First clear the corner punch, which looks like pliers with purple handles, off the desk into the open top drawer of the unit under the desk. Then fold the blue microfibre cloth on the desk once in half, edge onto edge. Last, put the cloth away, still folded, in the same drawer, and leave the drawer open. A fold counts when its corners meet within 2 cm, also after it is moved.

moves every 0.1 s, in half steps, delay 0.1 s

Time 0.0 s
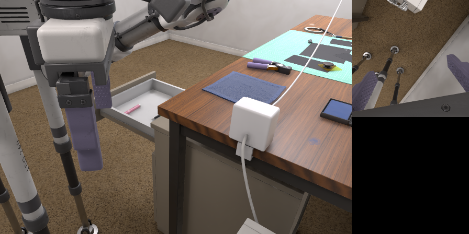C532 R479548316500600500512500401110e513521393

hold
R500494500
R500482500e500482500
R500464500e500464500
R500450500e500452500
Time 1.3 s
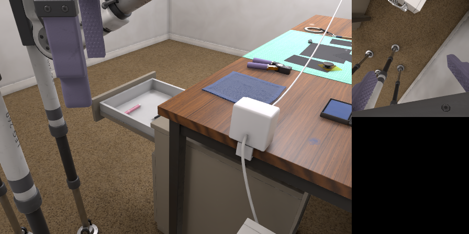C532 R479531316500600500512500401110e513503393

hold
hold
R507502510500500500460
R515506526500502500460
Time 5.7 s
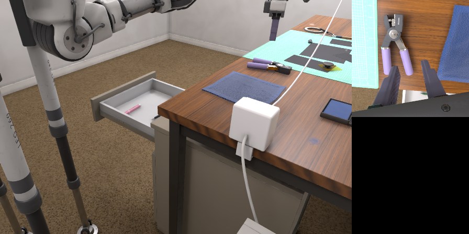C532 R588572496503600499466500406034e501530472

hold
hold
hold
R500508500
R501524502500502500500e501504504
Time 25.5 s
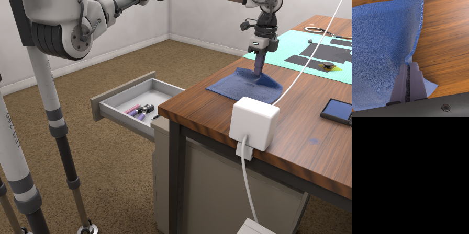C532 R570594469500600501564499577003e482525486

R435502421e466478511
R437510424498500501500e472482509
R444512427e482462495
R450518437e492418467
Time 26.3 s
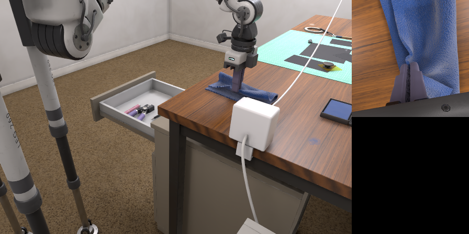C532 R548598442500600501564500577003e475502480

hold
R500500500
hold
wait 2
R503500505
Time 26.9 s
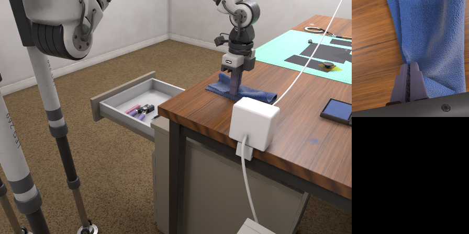C532 R547599441500600499565501576003e475500479

R507500507502498499500
hold
hold
hold
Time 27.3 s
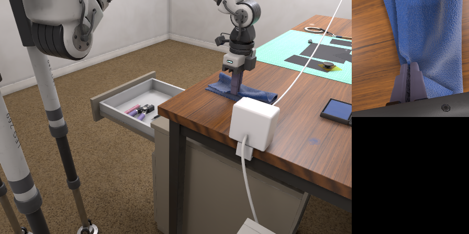C532 R548599442500600500564500577003e475500479

R507494510e500514510
R514486517e496528519
R522480526e495536525
R527478533e500540524
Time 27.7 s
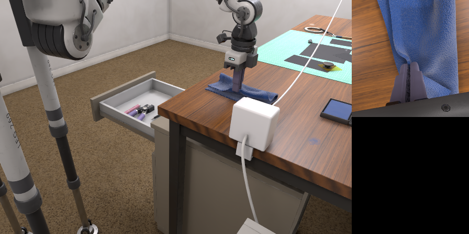C532 R549597444500600500564500577003e475503481

R536482543e503552527
R541488550e509550520
R545496556
R550498560
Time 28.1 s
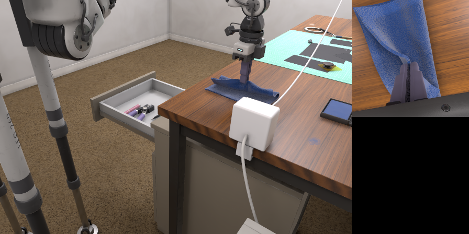C532 R557593453500600500564500577003e475512486

R551502562
R550506560
R544510555
R539512546e528518491
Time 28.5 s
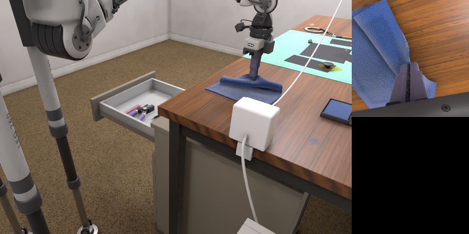C532 R568594465500600500564500577003e480518485

R532518541
R529520536
R525520529500500500500
R519516521
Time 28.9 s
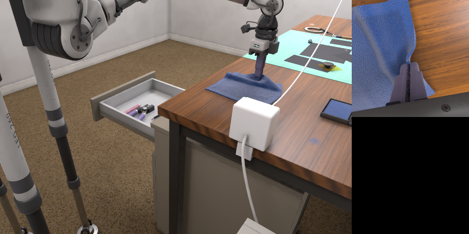C532 R574598474500600500564500577003e485523484

R511510512
hold
hold
hold
R500498500500500500527
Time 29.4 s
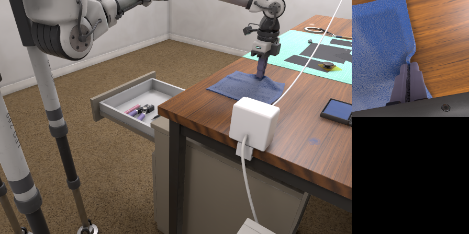C532 R576599476500600500564500577003e487526483

hold
hold
hold
hold
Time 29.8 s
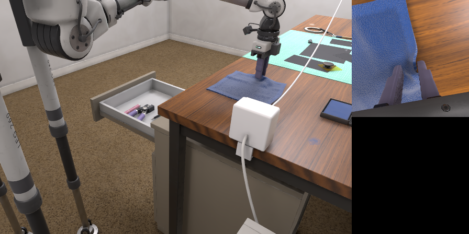C532 R576599476500600500564500577030e487526483

hold
R500496500
R500488500
R500474500
R500460500
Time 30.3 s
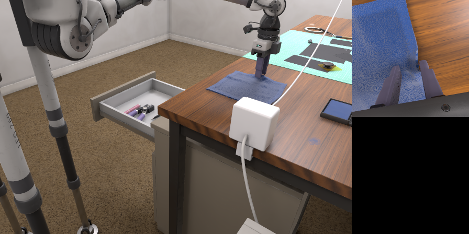C532 R576598476500600500564500577030e487525483

R500456500
R500464500
R500480500
R500492500
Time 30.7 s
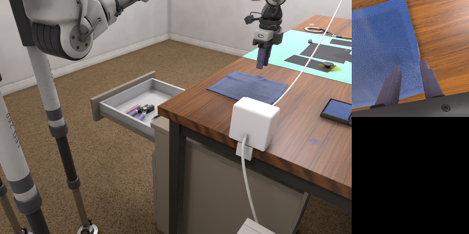C532 R576590476500600500564500577030e486522483

hold
hold
hold
R501510504e503498498
R502520511500498500500
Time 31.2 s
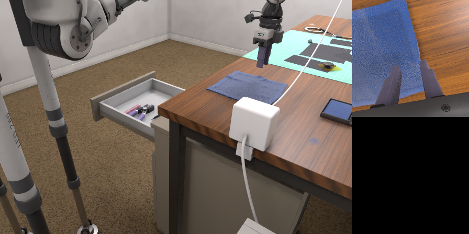C532 R576589476500600500564500577030e486522483

R505536518500494500500
R505548521500492500500
R502548518500494500500
R502540511500496500500
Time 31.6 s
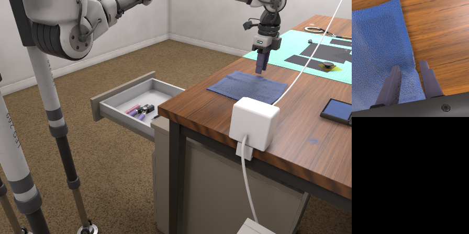C532 R577597479500600500561500579030e487525483

R502532506
R501526502
R500514500
hold
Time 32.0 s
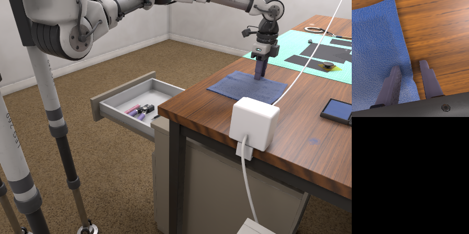C532 R577603480500600500560500580030e488529484

hold
R500508500500500500470
hold
hold
hold
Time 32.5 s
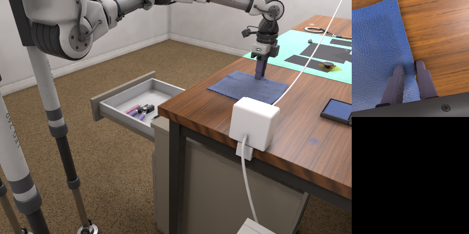C532 R577603480500600499560501580014e488529484

hold
hold
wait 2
R498498497
R494486492e494480499
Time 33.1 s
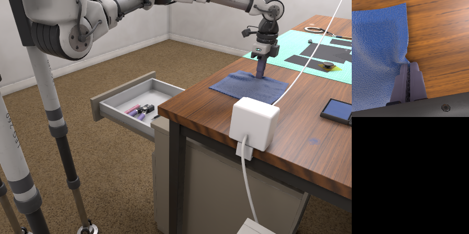C532 R577602480500600499560500580003e488529484

R485466481
R476448468
R460454445
R446472428
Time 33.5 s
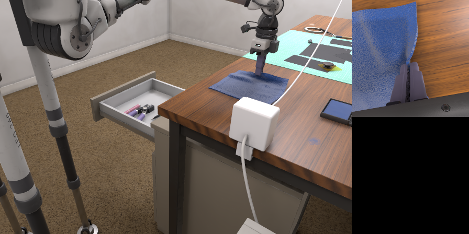C532 R575596477501600500560500580003e485523484

R440490418e463458506
R440500418
R442510421
R446514428
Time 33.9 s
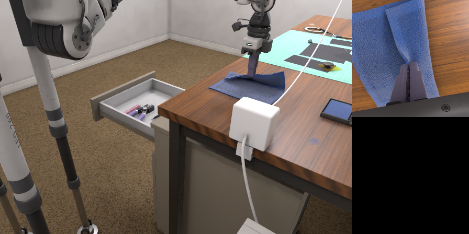C532 R563593461501600500560500580003e478515485

R455518436e491462487
R463522448e503432462
R473520463e509430456
R483516475e508452466
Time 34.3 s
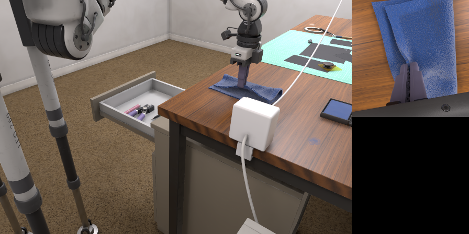C532 R553597448500600500560500580003e475507482

Re505476482
R498502497
hold
hold
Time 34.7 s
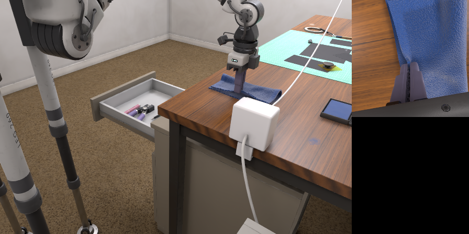C532 R551599445500600500560500580003e477500478

hold
R500500500500500500530
hold
hold
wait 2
